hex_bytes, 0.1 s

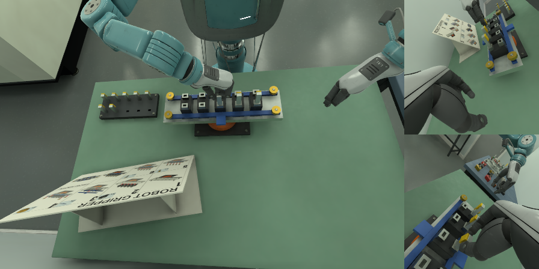R -15 503 313, 0 100 -1, 100 0 -2, 4, tips 16 33 124, 16 58 126, 6 44 63. L 298 505 283, 0 100 0, 88 0 48, 24, tips 16 -20 124, 15 -74 125, 6 -44 74. Base. Camera 678, -12 92 36, 99 13 0

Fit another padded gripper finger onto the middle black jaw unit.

8008017F4800800800F038047F18017FF80D802800800800800800800800800800BFF800800800800800800800800800800800800
